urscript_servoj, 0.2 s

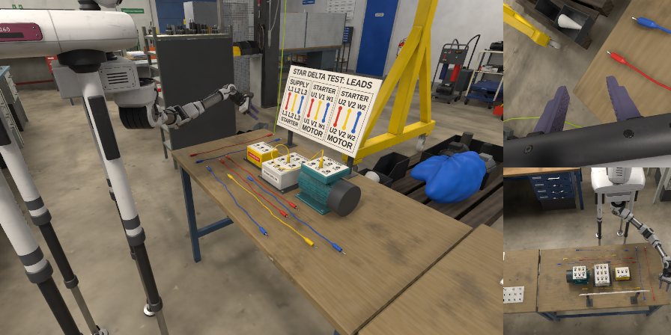R joints -56 67 54 57 -71 -62 -118, 953 326 129, 70 -17 -69, -57 -72 -40, 50. Torso joints 682. Base. Camera 57 -961 610, 49 73 -47, 83 -56 -1
servoj([-0.9745, 1.1672, 0.9398, 0.9875, -1.2317, -1.0803, -2.0553])
rq_move(140)
set_torso([0.682])
set_base([0.000, 0.000, 0.0000])

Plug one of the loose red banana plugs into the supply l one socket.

servoj([-0.9121, 1.1502, 0.9380, 0.9527, -1.2142, -1.0243, -2.3422])
